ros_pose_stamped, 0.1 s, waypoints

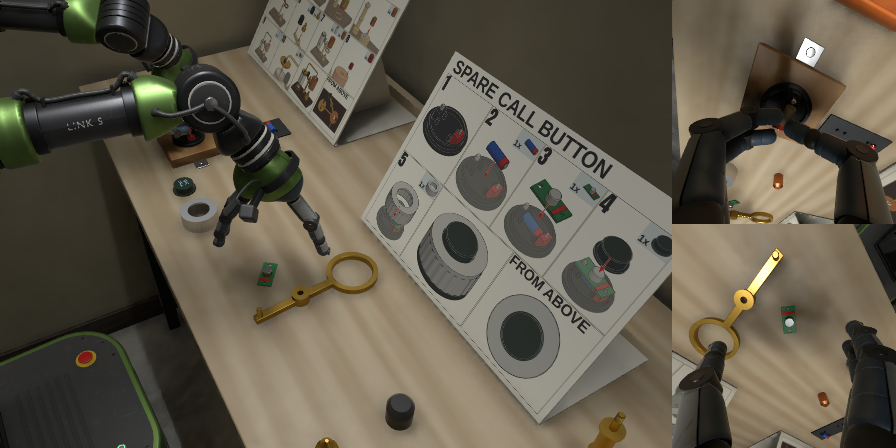R 458 -336 73, -2 2 -100, -75 66 3, 126, tips 0 -75 146, 12 74 147, -12 74 147. L 476 28 43, 0 -9 -100, 96 26 -2, 3, tips 0 8 129, 12 -10 131, -12 -14 129. Base. Camera 202 -907 683, 39 62 -68, 84 -54 0
right_pose: {position: {x: 0.4575, y: -0.3358, z: 0.0731}, orientation: {x: 0.412, y: -0.911, z: -0.014, w: 0.006}}
right_gripper: {position: 0.1261}
right_thumb: {thumb_x: 0.0000, thumb_y: -0.0748, thumb_z: 0.1458}
right_index: {index_x: 0.0115, index_y: 0.0741, index_z: 0.1468}
right_middle: {middle_x: -0.0115, middle_y: 0.0737, middle_z: 0.1469}
left_pose: {position: {x: 0.4764, y: 0.0282, z: 0.0430}, orientation: {x: 0.606, y: 0.795, z: -0.035, w: 0.026}}
left_gripper: {position: 0.0033}
left_thumb: {thumb_x: 0.0000, thumb_y: 0.0085, thumb_z: 0.1288}
left_index: {index_x: 0.0115, index_y: -0.0096, index_z: 0.1306}
left_middle: {middle_x: -0.0115, middle_y: -0.0142, middle_z: 0.1292}
base: {forward: 0.0000, left: 0.0000, turn_left: 0.000}

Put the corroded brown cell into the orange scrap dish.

right_pose: {position: {x: 0.4574, y: -0.3363, z: 0.0730}, orientation: {x: 0.415, y: -0.910, z: -0.013, w: 0.004}}
right_thumb: {thumb_x: 0.0000, thumb_y: -0.0748, thumb_z: 0.1460}
right_index: {index_x: 0.0115, index_y: 0.0742, index_z: 0.1470}
right_middle: {middle_x: -0.0115, middle_y: 0.0740, middle_z: 0.1469}
left_pose: {position: {x: 0.4764, y: 0.0283, z: 0.0484}, orientation: {x: 0.606, y: 0.795, z: -0.035, w: 0.026}}
left_gripper: {position: 0.0000}
left_thumb: {thumb_x: 0.0000, thumb_y: 0.0047, thumb_z: 0.1268}
left_index: {index_x: 0.0115, index_y: -0.0044, index_z: 0.1276}
left_middle: {middle_x: -0.0115, middle_y: -0.0143, middle_z: 0.1293}
base: {forward: -0.0003, left: -0.0001, turn_left: 0.000}
